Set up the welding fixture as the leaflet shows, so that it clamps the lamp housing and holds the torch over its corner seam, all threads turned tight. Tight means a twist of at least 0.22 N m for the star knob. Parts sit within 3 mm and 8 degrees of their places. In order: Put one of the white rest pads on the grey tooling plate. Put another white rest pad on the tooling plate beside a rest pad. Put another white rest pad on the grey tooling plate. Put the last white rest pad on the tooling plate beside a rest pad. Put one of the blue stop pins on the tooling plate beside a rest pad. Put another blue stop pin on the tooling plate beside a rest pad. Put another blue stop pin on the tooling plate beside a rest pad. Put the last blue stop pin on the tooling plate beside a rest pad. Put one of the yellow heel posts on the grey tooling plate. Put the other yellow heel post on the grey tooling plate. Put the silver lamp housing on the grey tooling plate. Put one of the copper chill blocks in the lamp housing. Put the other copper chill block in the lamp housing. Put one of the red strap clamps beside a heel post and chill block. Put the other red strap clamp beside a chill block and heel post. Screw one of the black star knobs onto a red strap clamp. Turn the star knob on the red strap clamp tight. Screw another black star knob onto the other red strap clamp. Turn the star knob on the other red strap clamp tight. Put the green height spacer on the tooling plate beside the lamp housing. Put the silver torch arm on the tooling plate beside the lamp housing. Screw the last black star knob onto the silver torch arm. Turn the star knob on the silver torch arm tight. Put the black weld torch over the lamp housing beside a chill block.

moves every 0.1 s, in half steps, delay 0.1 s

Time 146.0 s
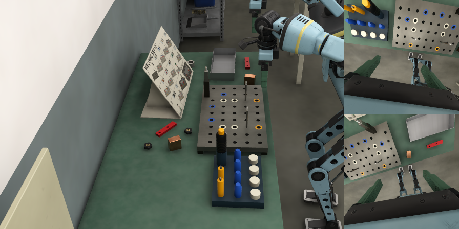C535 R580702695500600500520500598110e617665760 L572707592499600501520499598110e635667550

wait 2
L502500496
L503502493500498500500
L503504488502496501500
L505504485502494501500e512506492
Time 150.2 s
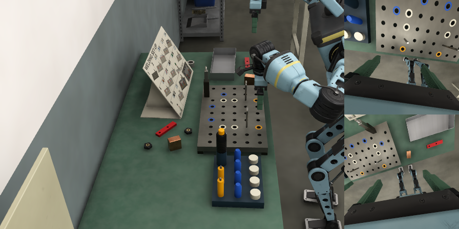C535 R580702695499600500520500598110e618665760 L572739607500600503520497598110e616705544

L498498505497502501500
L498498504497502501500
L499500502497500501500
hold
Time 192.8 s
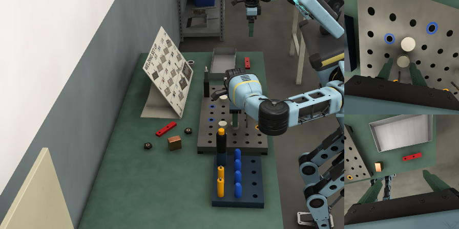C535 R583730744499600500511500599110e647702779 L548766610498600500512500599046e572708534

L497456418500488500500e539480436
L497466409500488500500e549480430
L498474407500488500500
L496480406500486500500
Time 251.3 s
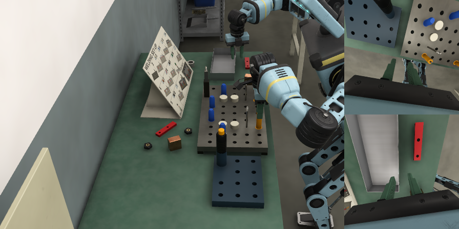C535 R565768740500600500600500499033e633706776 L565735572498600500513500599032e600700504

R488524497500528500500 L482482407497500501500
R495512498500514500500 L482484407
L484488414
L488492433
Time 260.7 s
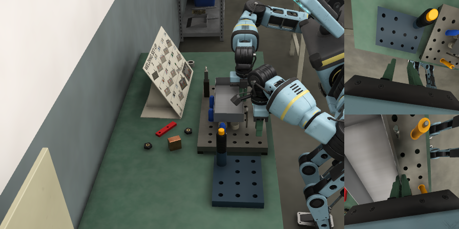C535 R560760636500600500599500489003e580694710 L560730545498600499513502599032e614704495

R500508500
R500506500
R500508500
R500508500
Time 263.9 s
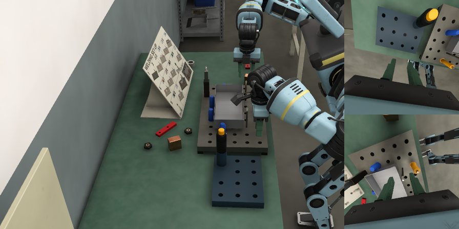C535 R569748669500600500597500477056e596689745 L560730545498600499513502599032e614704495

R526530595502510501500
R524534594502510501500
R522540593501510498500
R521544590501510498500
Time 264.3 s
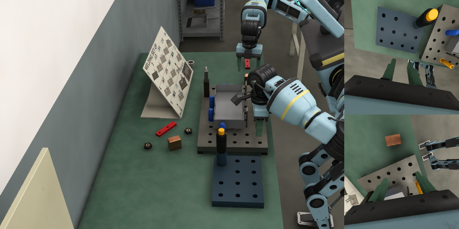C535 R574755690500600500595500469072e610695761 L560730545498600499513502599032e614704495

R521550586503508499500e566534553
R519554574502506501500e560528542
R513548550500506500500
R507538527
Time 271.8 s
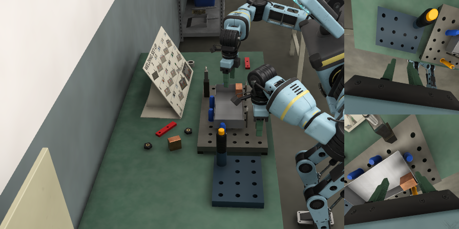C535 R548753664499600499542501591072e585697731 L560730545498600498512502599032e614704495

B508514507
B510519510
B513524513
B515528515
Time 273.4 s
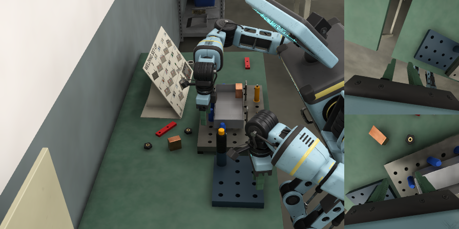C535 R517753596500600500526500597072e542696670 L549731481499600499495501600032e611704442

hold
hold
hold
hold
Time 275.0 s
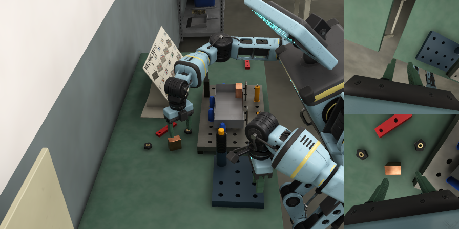C535 R489768594500600500590500544072e538706654 L549730480499600498495502600032e610704441

R470516500499526502500
R483508499
R496502500500504500500
R500500500500500500500
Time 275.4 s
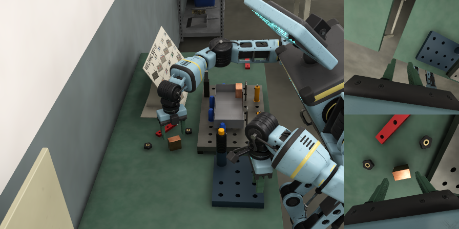C535 R485770594500600499595500532072e537708650 L549730480499600498495502600032e610704441

hold
hold
R500508500
R500518500501502503500
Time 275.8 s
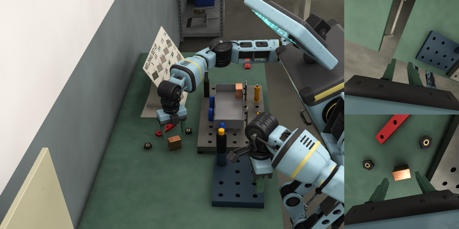C535 R485770594500600499594500533072e537708650 L549730480499600498495502600032e610704441

R502522501
R501520503
R499514502
R500508500
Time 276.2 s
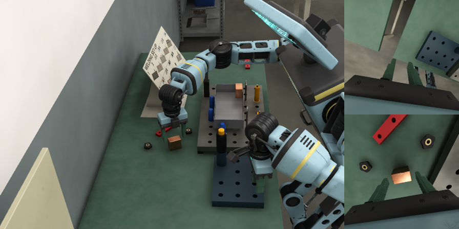C535 R485775595499600500595501532072e537710651 L549730480499600498495502600032e610704441

hold
R500502500
R500500500500500500468
R500500500
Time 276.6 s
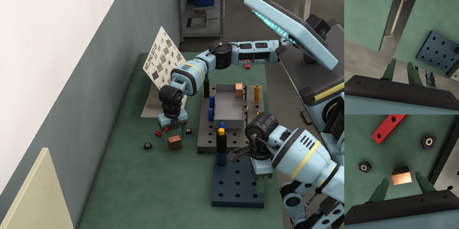C535 R485775595499600500595501532067e537711651 L549730480499600498495502600032e610704441

hold
hold
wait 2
R500496500
R500480500
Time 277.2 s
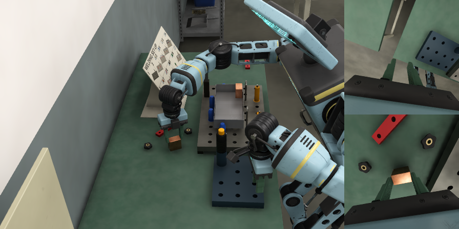C535 R485775595499600500595501532050e537711651 L549730480499600498495502600032e610704441

R500456500
R500424500e502456501
R506404501500498500500e505446504
R526410505500488500500e508450526
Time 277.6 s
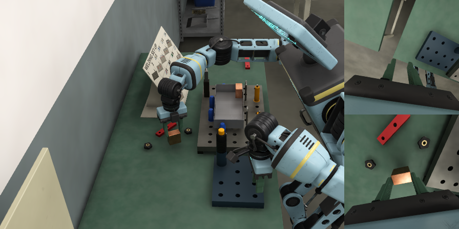C535 R485761595499600500594501533050e538703651 L549730480499600498495502600032e610704441

R550428511500476500500e510458546
R568446515500468500500e513464558
R576458516500464500500e513472558
R580466518501462498500e517476556
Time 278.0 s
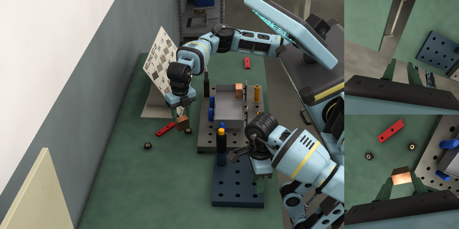C535 R499749598498600500585501553050e540695663 L549730480499600498495502600032e610704441

R580470518499462497500
R578474517498462499500
R578478517500462500500
R580478518500462500500
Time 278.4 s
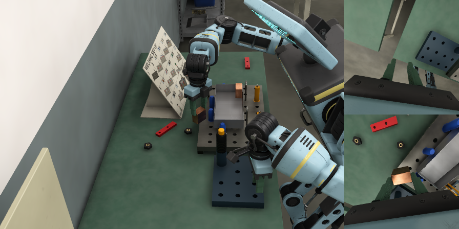C535 R514745601499600499569501573050e543692672 L549730480499600498495502600032e610704441

R580482518501462498500
R580484518501462498500e516492533
R579488515500462500500e516490529
R579492515500462500500e515492526
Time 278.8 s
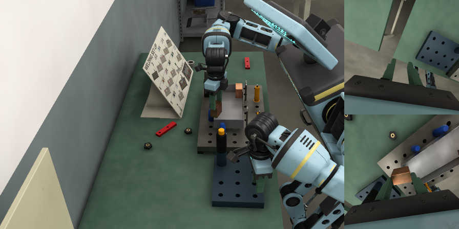C535 R533741606499600500542501591050e548690682 L549730480499600498495502600032e610704441

R578498517501462498500e513498525
R574506516501464498500e510502522
R568518515500468500500e507508518
R546540510498478499500e501520512
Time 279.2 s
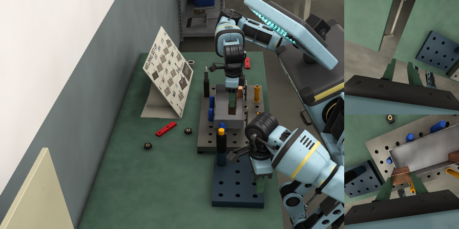C535 R550744609499600500516500599050e550691687 L549730480499600498495502600032e610704441

R520560504498490499500e495534506
R505562502e492534499
R502546501e495524496
R501522498e497510497
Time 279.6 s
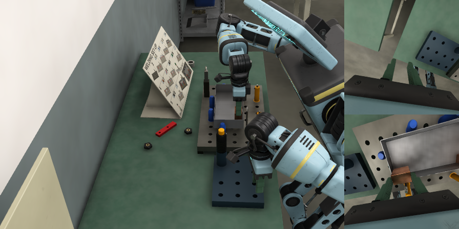C535 R552757610499600499511501599050e549698687 L548730480499600498495502600032e610705441

Re499502497
R500496500500500500500
hold
R500496500
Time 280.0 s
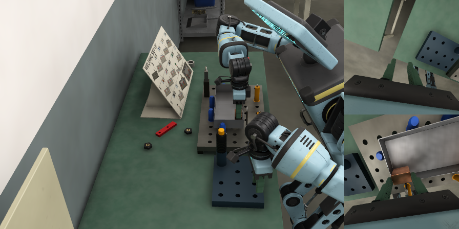C535 R552758610499600499511501599050e549698687 L549730480499600498495502600032e610704441

hold
R501496498
R503500497
R504502495
R503502497
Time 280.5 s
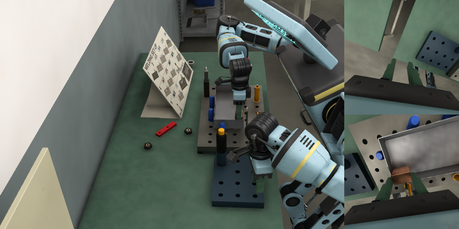C535 R553759609499600499511501599050e548699687 L549730480499600498495502600032e610704441

R503502499502498501500
R503504499
hold
hold
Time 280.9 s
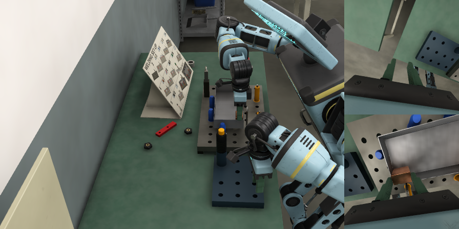C535 R553760609499600500510500599050e548699686 L549730480499600498495502600032e610704441

R500504500501500498510
R500504500501500498509
hold
hold
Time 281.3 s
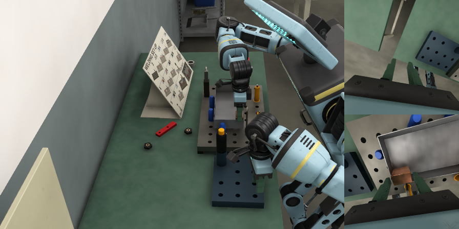C535 R553760609499600500510500599059e548699686 L549730480499600498495502600032e610704441

R500496500
R500482500
R497466501500502500500
R481458503500516500500
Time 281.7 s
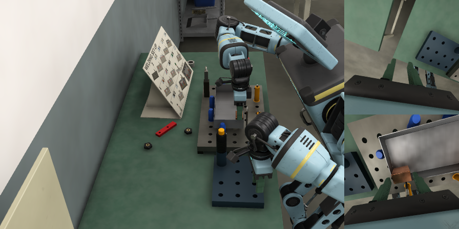C535 R553756609499600500511500599059e548698686 L549730480499600498495502600032e610704441

R460460506500532500500
R440476511500548500500e510484513
R425492515500560500487e507494510
R419504514500564500500e503502508
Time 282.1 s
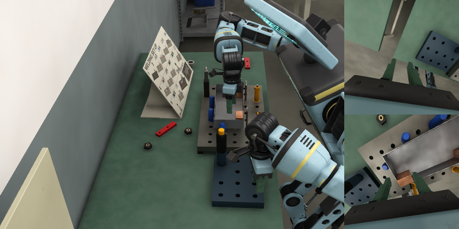C535 R540750611499600500544500590053e550695688 L549730480498600498495502600032e610704441

R419514514500566500500e498510504
R419516514499566502500e497506497
R417520515499566502500
R417522515499566502500
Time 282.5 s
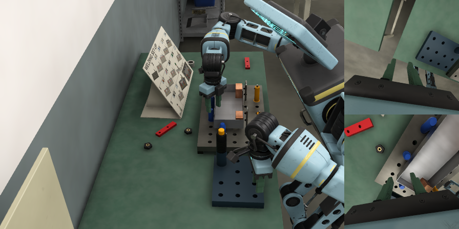C535 R522754615500600499582501557046e549696687 L549730480499600498495502600032e610704441

R419524514500566500500
R419526514500564500500
R417528515499566502500
R417528515499566502500
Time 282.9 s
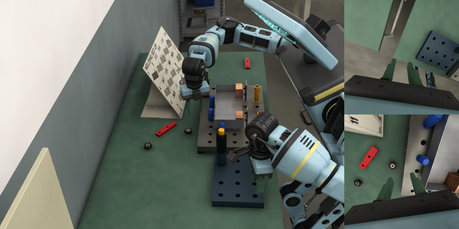C535 R504759618500600499600500509046e546700683 L549730480498600498495502600032e610704441

R419528514500564500500e484510467
R420530513500564500500
R420532513501564503500
R422532513501562503500
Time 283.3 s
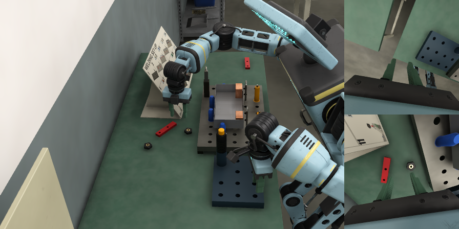C535 R488765621500600499594499466046e543703677 L549730480498600498495502600032e610704441

R431528513500556500500
R448520508500542500500
R465514504501528503500
R481508503501514503500
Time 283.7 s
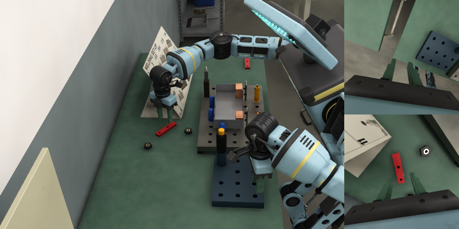C535 R474771623500600499573499432046e539708665 L549730480499600498495502600032e610704441

hold
hold
hold
R500512500
R500528500
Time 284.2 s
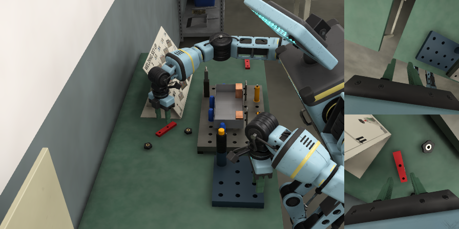C535 R473771624499600499572500431046e539709664 L549730480499600498495502600032e610704441

R500546500
R498554499500498500500
R500548500
R500534500
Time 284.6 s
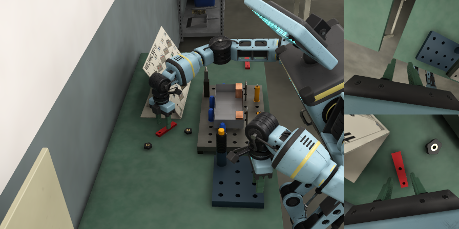C535 R473782624500600499573500431046e539715663 L549730480499600498495502600032e610704441

R500520500
R500510500500500500468
hold
hold
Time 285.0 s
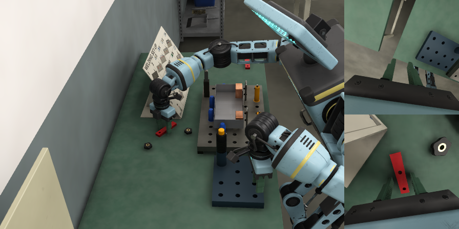C535 R473785624500600499573500431037e539716663 L549730480499600498495502600032e610704441

hold
hold
hold
R500498500
R500482500
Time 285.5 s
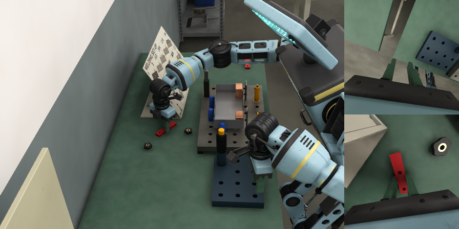C535 R473785624500600499573500431023e539716663 L549730480499600498495502600032e610704441

R500462500
R500436500
R504416500500498500500
R520418504500488500500
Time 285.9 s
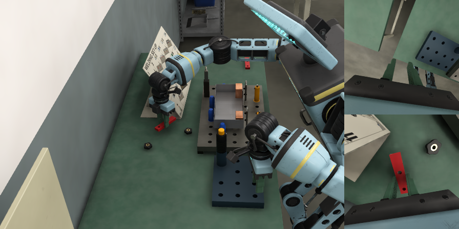C535 R474773624499600499573500432023e539710665 L549730480499600498495502600032e610704441

R539432511500476500500
R558448517501464498500e524460563
R573458522501456498500e531464573
R582468523501452498500
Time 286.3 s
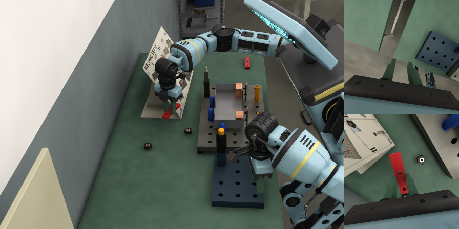C535 R483761627499600500586501449023e542703674 L549730480499600498495502600032e610704441

R582474523501450498500
R580478522499450497500
R580482522499450497500
R582484523501450498500
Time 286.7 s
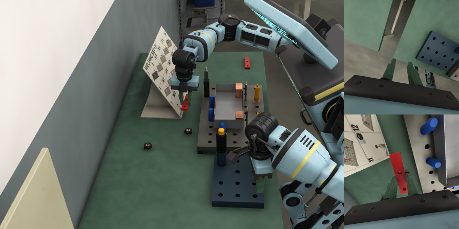C535 R503756632499600500599501488023e552699693 L549730480499600498495502600032e610704441

R582484521500452500500
R579486520500452500500e540492548 Le500502500
R572490521501456498500e537492540
R556492516501464498500
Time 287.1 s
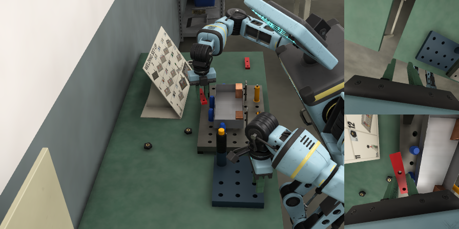C535 R520753637499600500597501524023e560697703 L549730480499600498495502600032e610704441

R539494511501476498500
R520496504501488498500
hold
hold
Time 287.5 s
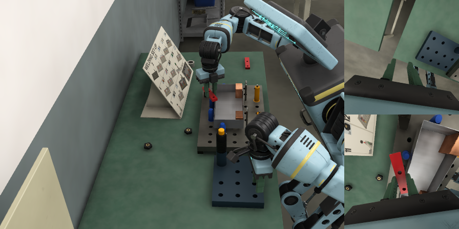C535 R526752638499600500594501535023e563698706 L549730480499600498495502600032e610704441

R500500500 B499499500
B490497500
B476494499
B462491499
B454489499
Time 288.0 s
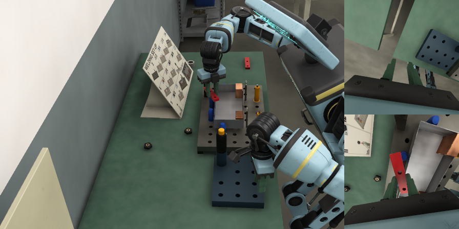C535 R529753640500600500594500535023e568698708 L552731482499600498495501600032e615704442

B456489499
B466491499
B482495499
hold
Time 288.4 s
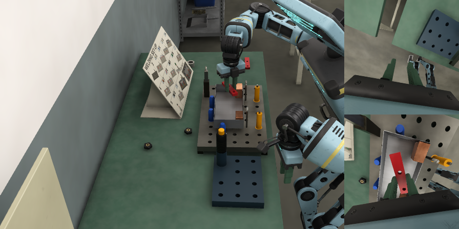C535 R551752647499600500594501534023e588698714 L573730489498600498495502600032e634704449

hold
hold
hold
hold
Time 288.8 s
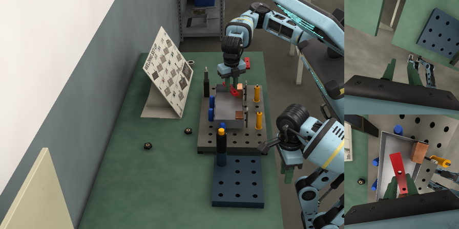C535 R549752647500600500594500534023e587698714 L571731488499600498495502600032e633704449

hold
hold
R507496503500490500500
R517492510500476500500
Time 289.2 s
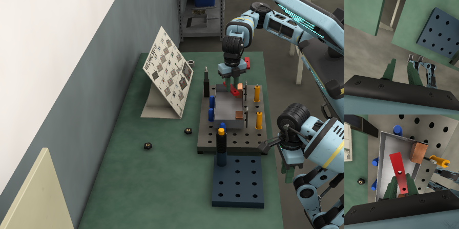C535 R550752647500600500594500535023e588698715 L571730488499600498495502600032e633704449

R528486517500462500500
R535484520500448500500
R542482523500438500500
R546482525501436498500
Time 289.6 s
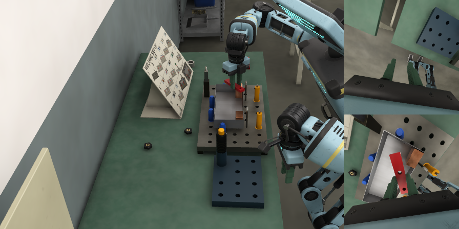C535 R556750651499600500577501564023e593699720 L572730488499600498495502600032e633704449

R545482527501434498500e536500527
R546486525500434500500e539498526
R544488524500438500500
R539492522500444500500
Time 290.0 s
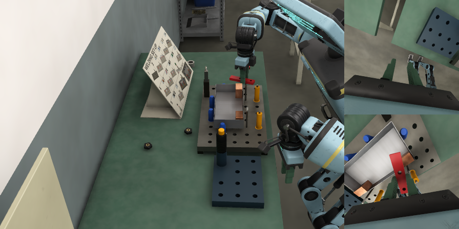C535 R565747656499600500542500591023e600699724 L572730488499600498495502600032e633705449

R526504516500460500500
R516512509502476501500
R507510503
R502504501501498498500
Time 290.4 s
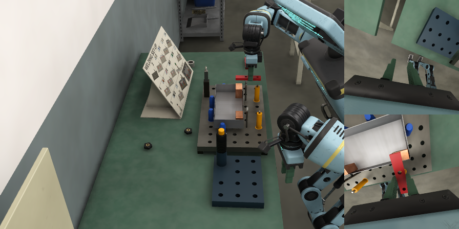C535 R572748659499600501511500599023e605702728 L572730489499600498495502600032e633705449

hold
R500498500
hold
R500500500499500502500
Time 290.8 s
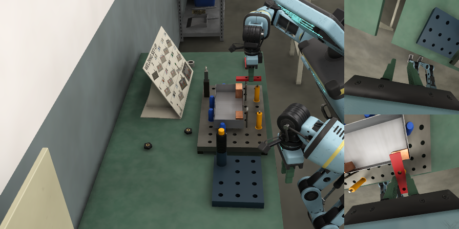C535 R572748659500600501511499599023e605702728 L572730488499600498495502600032e633705449

R502502501
R502506501
R500508500
R500508500
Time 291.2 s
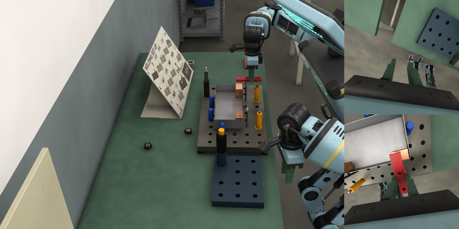C535 R572749659499600500511500599023e605702728 L572730488499600498495502600032e633705449

R500508500
R500510500
R500510500
R500510500
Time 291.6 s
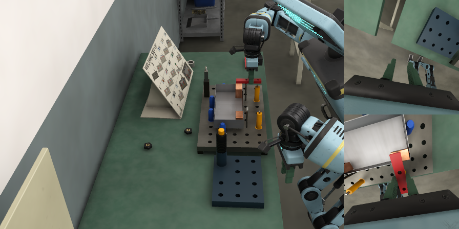C535 R572752659499600500511500599023e606703729 L572730488499600498495502600032e633705449

R500510500
R500508500
R500508500
R500508500
